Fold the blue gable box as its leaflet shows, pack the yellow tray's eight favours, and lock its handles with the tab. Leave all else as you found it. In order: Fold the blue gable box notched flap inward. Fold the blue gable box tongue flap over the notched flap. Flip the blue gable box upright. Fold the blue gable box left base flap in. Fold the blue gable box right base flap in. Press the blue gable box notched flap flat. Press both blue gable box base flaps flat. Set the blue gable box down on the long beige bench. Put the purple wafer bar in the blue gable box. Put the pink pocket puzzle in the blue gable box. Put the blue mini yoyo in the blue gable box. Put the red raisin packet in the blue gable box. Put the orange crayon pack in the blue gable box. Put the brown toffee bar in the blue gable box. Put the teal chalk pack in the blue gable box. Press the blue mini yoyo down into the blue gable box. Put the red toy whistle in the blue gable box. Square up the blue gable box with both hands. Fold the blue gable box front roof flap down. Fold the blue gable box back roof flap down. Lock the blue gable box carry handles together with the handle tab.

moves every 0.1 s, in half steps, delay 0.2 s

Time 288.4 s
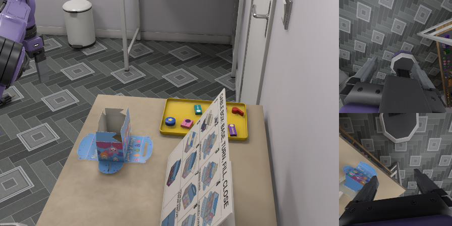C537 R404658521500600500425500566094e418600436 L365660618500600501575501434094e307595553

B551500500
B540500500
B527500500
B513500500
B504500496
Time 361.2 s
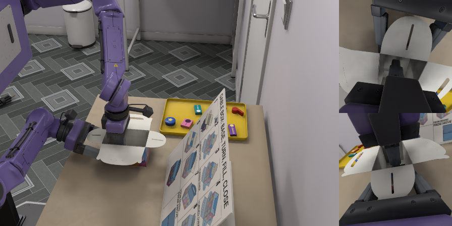C537 R457702479593534489489499401077e394671402 L465699476499600499511501599000e448597544

hold
hold
hold
hold
hold
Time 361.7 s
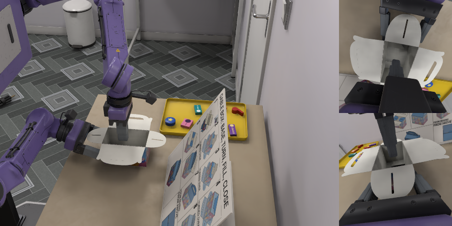C537 R457702479593534489489499401077e394671402 L467692476499600499511501599000e448593546

R500496500
R500492500
R500486500
R500484500
R498484501 L500500500
R498484501
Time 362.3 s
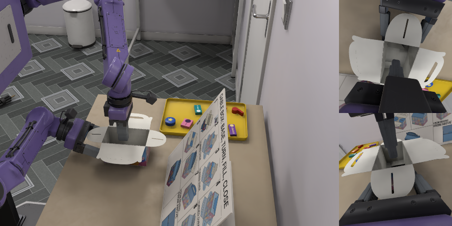C537 R457700479593534489489499401077e395671402 L467692476499600499511501599000e448593546

hold
hold
R500498500
hold
hold
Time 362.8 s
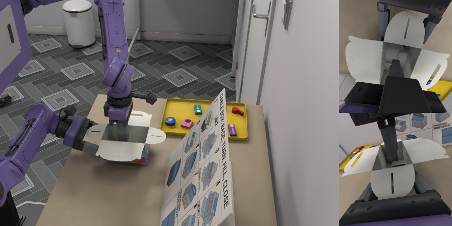C537 R457698479593534489488499401077e395671402 L467692476499600499511501599000e448593546

R500504500 L501508502
R500510500 L502516503
R500514500 L503522505
R500516500e493506500 L503524505
R500514500 L503524505
R499510498 L503524505
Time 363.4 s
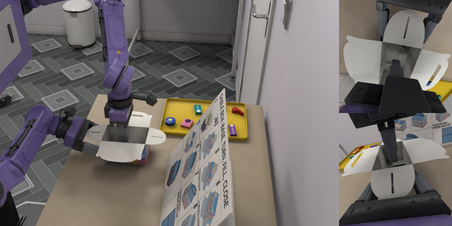C537 R457700479593534489489499401077e395671402 L467695476499600499511501599000e448595545

R500508500 L503524505
R500506500 L504524507
L504524507
L503524505
L502528503e504524500
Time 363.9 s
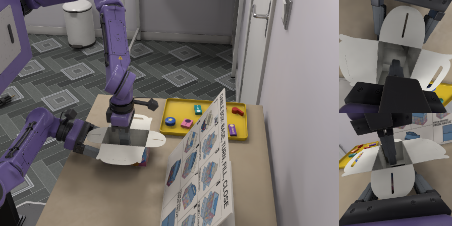C537 R457702479593534489488499401077e394672402 L468700477499600499511501599000e449598545

L503534501
L503540501
L502540499
L500532500
L498522501
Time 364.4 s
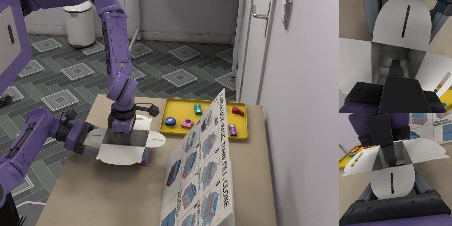C537 R457702479593534489488499401077e394672402 L469707478499600499511501599000e449603544

L500512500
L500508500
L500508500
L498508501
L498508501
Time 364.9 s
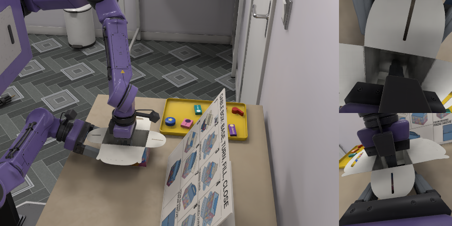C537 R457702479593534489489499401077e394672402 L469710478499600499511501599000e450605543

L498508501
hold
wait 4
L497496499
L499486498
L498474497
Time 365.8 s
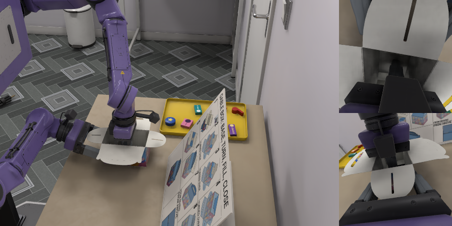C537 R457702479593534489488499401077e394672402 L469710478499600499511501599000e450605543

L500462496
R500494500 L497448495
R497488499 L494432494
R500482500 L491422494e493456516
R499482498 L490420492
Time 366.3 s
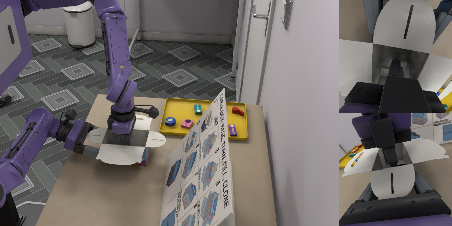C537 R457701479593534489489499401077e394672402 L468702477499600499511501599000e449600544

R500488500 L491442494
hold
hold
hold
hold
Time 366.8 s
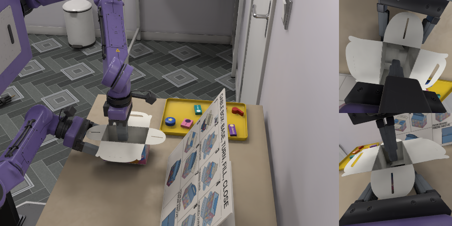C537 R457699479593534489488499401077e394672402 L467692476499600499511501599000e448594546

hold
R500504500 L503492498500486500514
R500508500 L506484498500472500510
R500510500 L510478496500460500500
R500512500 L508480497500456500506
R500510500 L508484497500452500500
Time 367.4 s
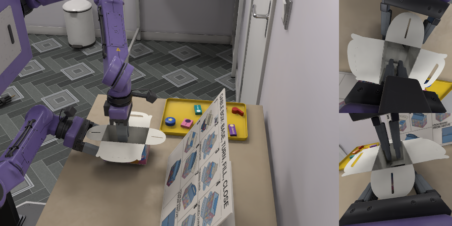C537 R457700479593534489489499401077e394672402 L468690476499600499500501600010e447592546

R500508500 L504492500500450500507
R500506500 L503496501500448500500
R500506500 L500498500500448500506
L500498500500448500500e494488490
L500498500500450500507
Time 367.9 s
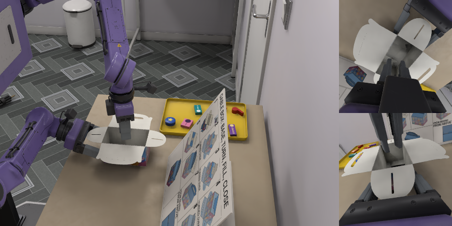C537 R457702479593534489488499401077e394672402 L469688475500600499465501594029e445588543

L500500500500450500500
L500500500500450500506
L500500500500448500500
L499498498500448500507
L500500500500448500500
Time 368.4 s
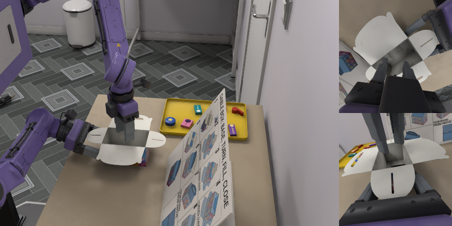C537 R457702479593534489488499401077e394672402 L469688475500600499434501575042e443585540

L499498498500450500506
L500498500500450500500
L500498500500450500507
L500498500500448500500
L500500500500448500506
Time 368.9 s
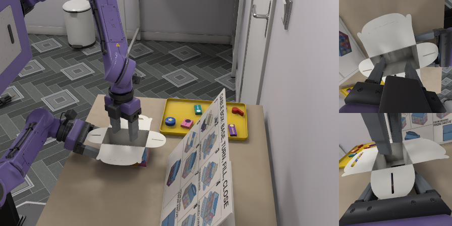C537 R457702479593534489488499401077e394672402 L469688475501600499414501550062e441582537

L500500500500448500500e493492488
L500504500500452500500
L500524500500466500500
L500548500
L498568501
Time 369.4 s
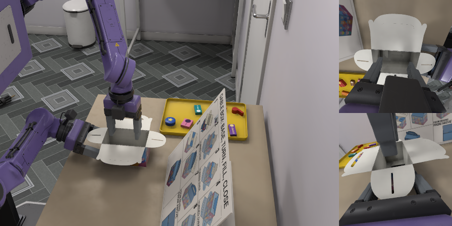C537 R457702479593534489488499401077e394672402 L470688475501600499401501517068e439581534

L500576500500498500500
L497578499
L500574500
L500558500
L500540500
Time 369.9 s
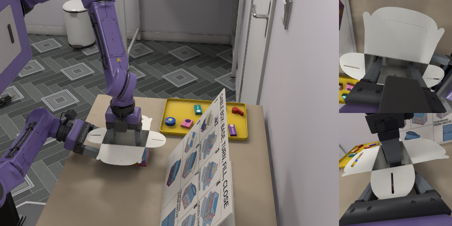C537 R457702479593534489488499401077e394672402 L469703475501600499401501512068e441590529

L500526500
L500518500
L500514500
L500510500
L500508500
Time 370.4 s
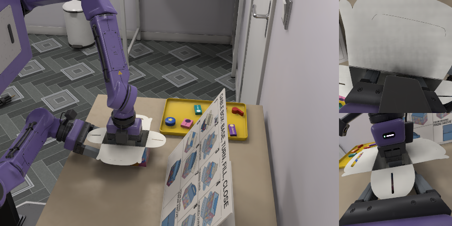C537 R457702479593534489489499401077e394672402 L470709475501600499401501512068e442594528

L500506500
hold
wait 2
L500496500
L500486500
L500476500
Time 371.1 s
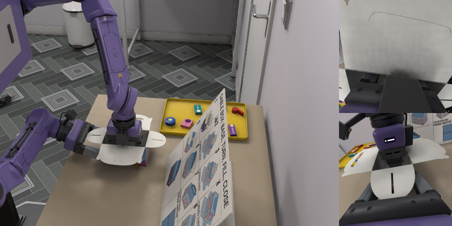C537 R457702479593534489488499401077e394672402 L470710475501600499401501512068e442594528

L500466500500500500504
R498494501 L499450498
R498488501 L500432496500500500504
R500484500 L498420494
R500482500 L498414494500500500504
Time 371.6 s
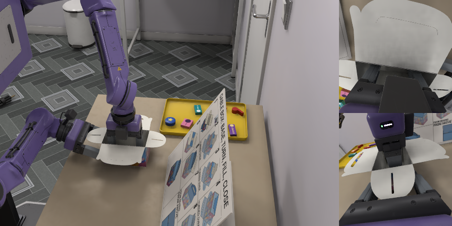C537 R457701479593534489489499401077e394672402 L470701475501600499401501512076e441589529

L498412494
L498416494e487458525
L500440496
L499468498
hold
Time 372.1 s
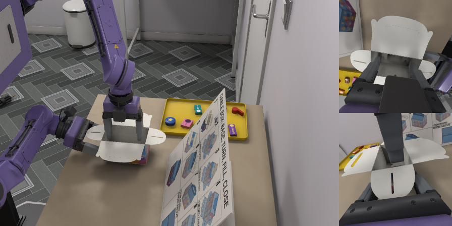C537 R457699479593534489488499401077e395671402 L469685474501600499401501512080e438579533

hold
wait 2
R500502500500500500506
R500506500
R500510500
R498512501
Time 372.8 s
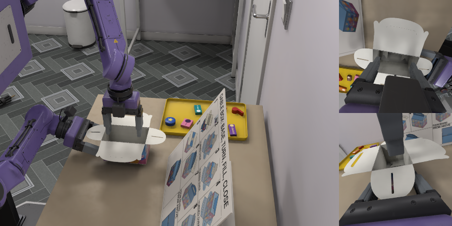C537 R457699479593534489488499401077e395671402 L469684474501600499401501512080e438579534

R498512501
hold
R500508500
R500506500500500500517
hold
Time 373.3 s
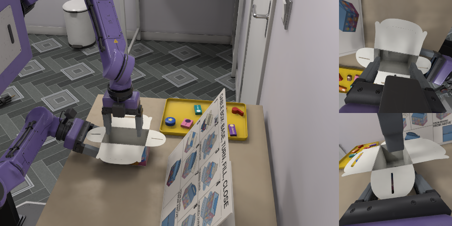C537 R457701479593534489488499401077e395672402 L469684474501600499401501512080e438579534

R500502500
hold
R498500501
R485498502
R469496503e481508500
R448492504
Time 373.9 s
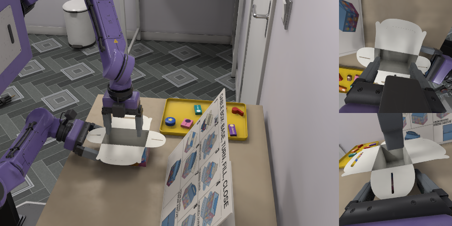C537 R457702479593534489488499401094e394672402 L469684474501600499401501512080e438579534

R438490506
R449494506
R472496504
hold
hold
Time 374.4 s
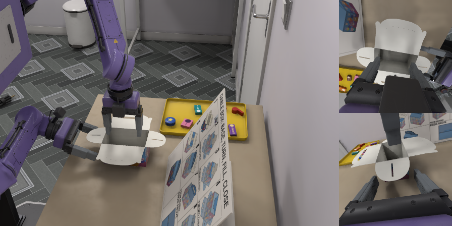C537 R447701480593534489489499401094e390674402 L469684474501600499401501512080e438579534

hold
hold
R496500464
R494500430
R492500401e474448410
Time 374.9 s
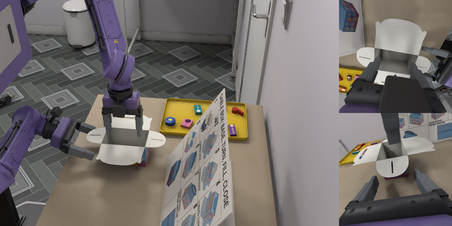C537 R446701478593534489488499401094e389673402 L469684474501600499401501512080e438579534

R491498392
R489498389
R490498390
R497496393
R506494392e458418425
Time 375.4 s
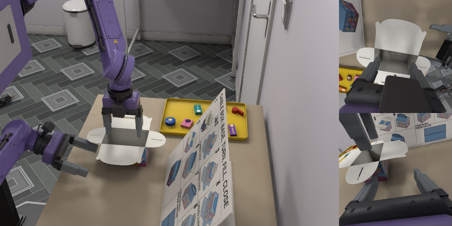C537 R444700456593534489489499401094e384661383 L469684474501600499401501512080e438579534

R511490394
R514490394
R515488396
R516488398
R532480404497500502500
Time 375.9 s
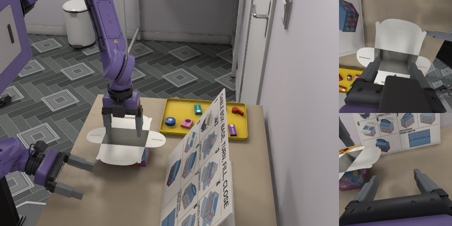C537 R447699435593534489489499401094e375644370 L469684474501600499401501512080e438579534

R549472412494498502500
R565466419489496502500
R571464422489496502500
R575464424488496503500
R575460427490496504500
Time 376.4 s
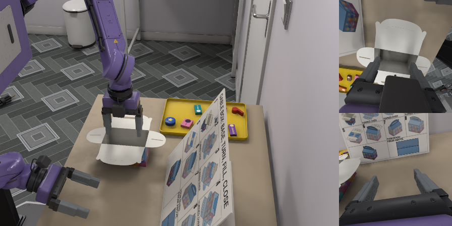C537 R458693417593535489491494401094e369629364 L469684474501600499401501512080e438579534

R574458437492498503500
R572454450
R572454460
R574454463
R572454464
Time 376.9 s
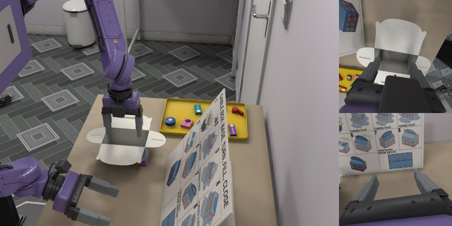C537 R473684405593536489492490401094e368624363 L469684474501600499401501512080e438579534

R575452465
R573452466
R573452466
R569458471e524508504
R566466477
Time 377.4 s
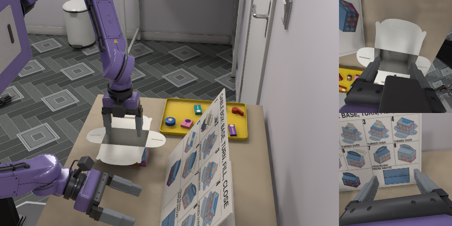C537 R486676399593536489492490401094e371623363 L469684473501600499401501512080e438579534

R563472484
R564474486
R562474487
R562474487
R562474487
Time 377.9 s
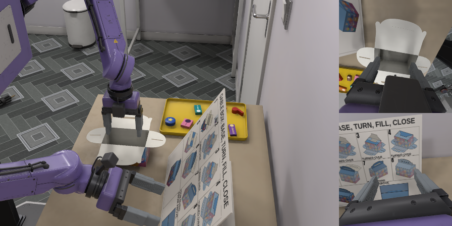C537 R500670395593536489492490401094e378625364 L469684473501600499401501512080e438579534

R560476486
R544482491
hold
hold
hold
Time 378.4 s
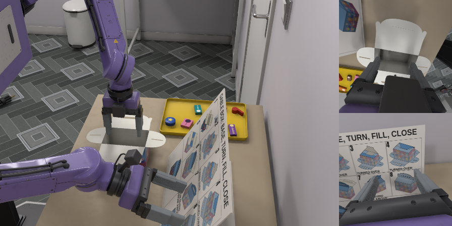C537 R510666393593536489492490401094e385626366 L469684474501600499401501512080e438579534

hold
hold
R474504507 L505494516500500500503
R446508512 L508488531500500500496
R424512517 L512484545
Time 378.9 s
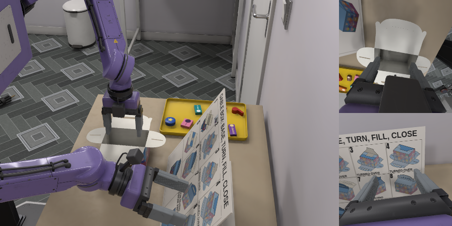C537 R510666393593536489492490401094e385625366 L469684474501600499401501512083e438578534

R416512520 L512482549
R414512521 L512482549
R417512522500498500490 L513482551501500502496
R428512529501486502500 L515482550
R439510538502474506479 L513482551
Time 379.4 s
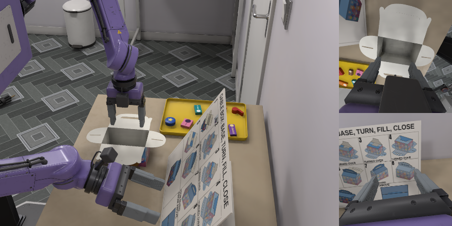C537 R492669397593536489492490401084e374622363 L472680484501600499401501512072e438575542

R447510547502462506500 L513482551500500500500
R449510551501458509490 L513484551500500500497
R450510553501456509500 L515486550500500500507
R449510551501456509489 L516490551
R449510551500456507500 L518492555
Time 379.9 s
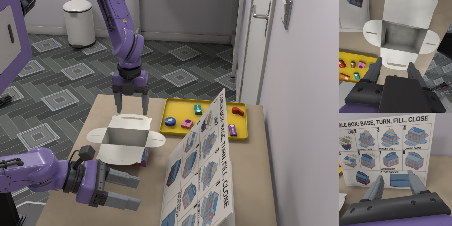C537 R481671406591540513518490402052e364618362 L475677494501600499401501512069e437571550

R449512551502458506490 L520494554500500500497
R453510546502462506500 L516496549500500500507
R459508540502466506500 L515496543
R464506532502470506490 L513496536
R469504522500476504500e503460501 L512498530e498498515
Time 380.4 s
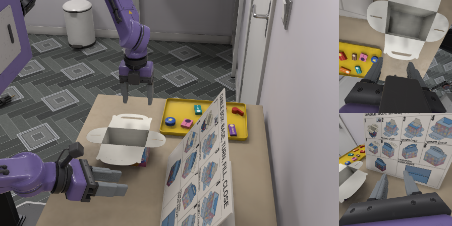C537 R472673415582544536544492410032e358615363 L479676504501600499401501512066e437570557

R475504516500480504500 L510498527e502504522
R479502520501480502500e525446503 L509498522500500500503
R483502525501482502500 L508498521
R482500528501482502500e518470503 L507500519500500500495
R479502527501482502489 L508498524500500500494
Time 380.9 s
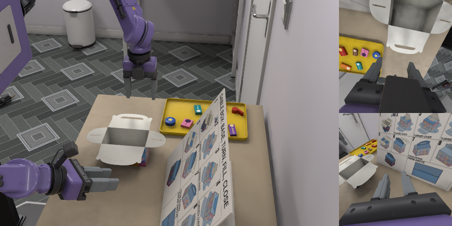C537 R467673418576546547555494417032e360606363 L480676509501600499401501512069e437571562

R465506531500474504500e506484501 L511496533
R455512538502466506484 L515496543
R447512543501458509500 L519496549
R444512547499456510490 L520496554500500500497
R444510547499456510500 L520494554500500500507
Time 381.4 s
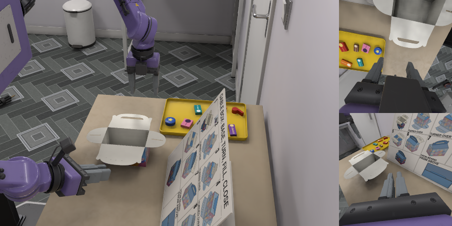C537 R461674425565547560570496428010e362603363 L483675516500600499401501512063e437571567

R447510540501462509500 L516494549
R462508526502474506500 L511496533
R480504513
L502500506
R500500500500498500500
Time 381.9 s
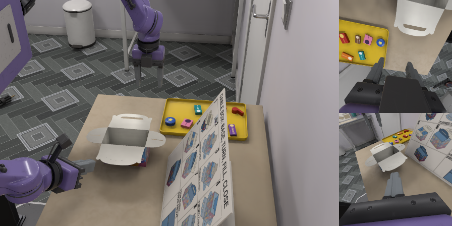C537 R452676432547550573584500447000e362604363 L486674524500600499401501512060e436571572

hold
hold
hold
R498498501
R496500500 B501500500
R491500501 B503500500
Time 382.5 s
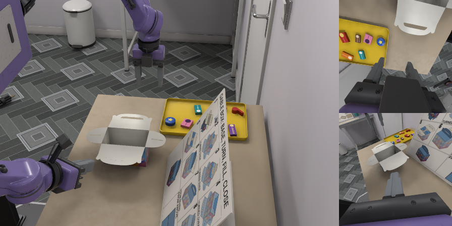C537 R452676433546550574585500447000e362605363 L486674524500600499401501512060e436571572

R488500503 B506500500
R485500502 B508500500
R481500503 B510500500
R474500504 B511500499
R469500503 B513500499
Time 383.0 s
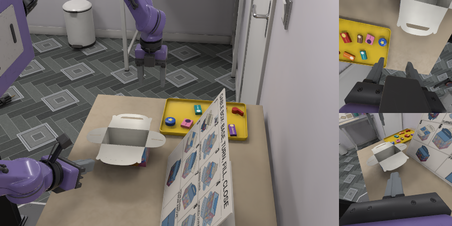C537 R452676433546550574585500447000e364602363 L489674524500600499401501512060e439571572

R464500504 B514500500
R463500505 B515500500
R461500506 B516500500
R459500507 B517500500
R458500505 B517500500
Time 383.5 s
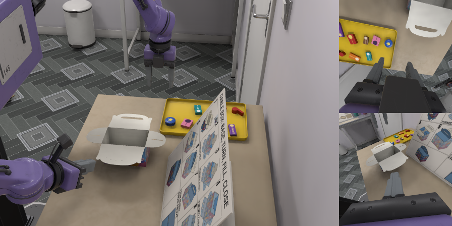C537 R453676432546550574585500447000e368598363 L497674523500600499401501512060e446571571

R458500505 B516500500
R458500505 B516500500
R460500504 B516500500
R463500505 B515500500
R465500505 B514500500
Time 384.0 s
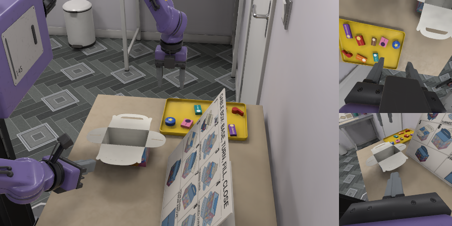C537 R453676432546549574585500447000e372594364 L505674522500600499401501512060e455571570

R467500504 B512500500
R470500505 B511500500
R474500504 B509500500
R481500503 B507500500
R487500501 B505500500
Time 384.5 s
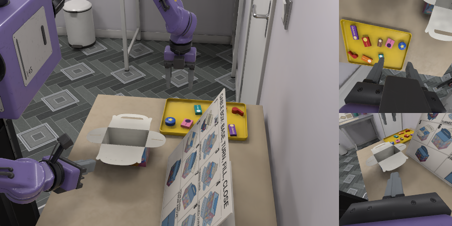C537 R453676432546549574585500447000e374591365 L511674521500600499401501512060e461571569

R489500502
hold
hold
hold
hold
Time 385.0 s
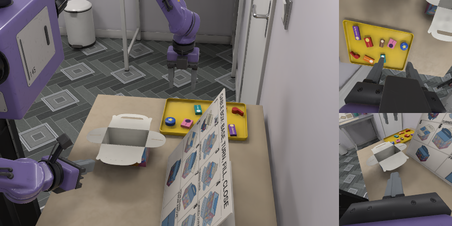C537 R452676433546549574585500447000e374590365 L512674521500600499401501512060e462571569

hold
L511504495500500500503
L522506491500498500496
L541512483501498497500
L559518477500496496488
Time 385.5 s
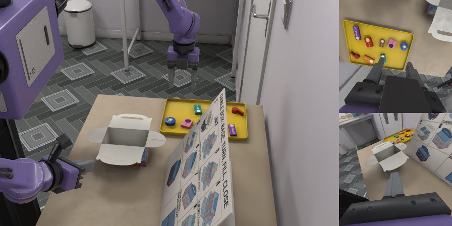C537 R452676433546550574585500447000e374590365 L514675521500600499401501512063e463572568

L579524472498494494500
L595530466500490493495
L604536463499488491500
L608542461500488488496
L606548462500488488500
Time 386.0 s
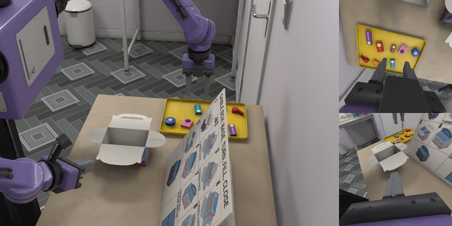C537 R452676433546550574585500447000e374590365 L529680515504600499400504507046e470581559

L598552464500488488497
L586556472498490489500
L569558478499492491500
L551556487499494491500
L533552493498496494497
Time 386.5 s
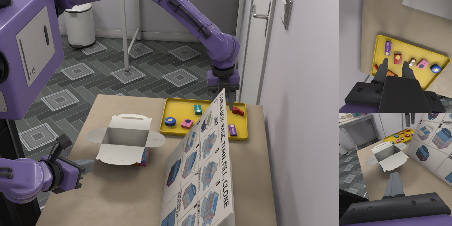C537 R452676432546550574585500447000e374590365 L548690508510600499400510499039e476600547

L521544496500496496500
L513534499
L509520499501498497500
L504510500
hold
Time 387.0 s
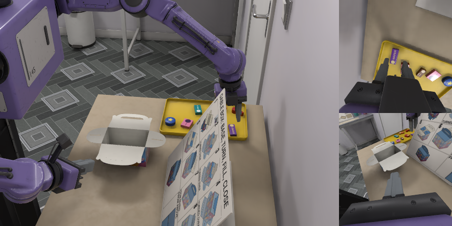C537 R452676432546550574585500447000e374590365 L553698507512599499401512497036e477611542

hold
hold
hold
L503508501500500500503
L503518501500500500497
L503530498500500500497
